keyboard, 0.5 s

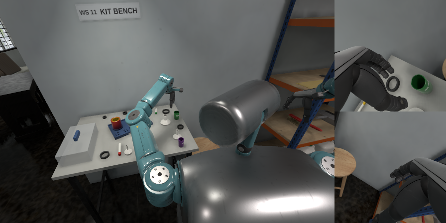R 570 392 573, 0 100 0, -7 0 100, 96, tips 15 -12 123, 21 106 124, 4 106 125. L 11 487 871, 0 100 0, -15 0 -99, 56, tips 15 -11 125, 21 -82 126, 4 -82 126. Base. Camera 616, -2 53 85, 100 4 0

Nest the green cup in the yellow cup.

L> d28 f36 w5 e2
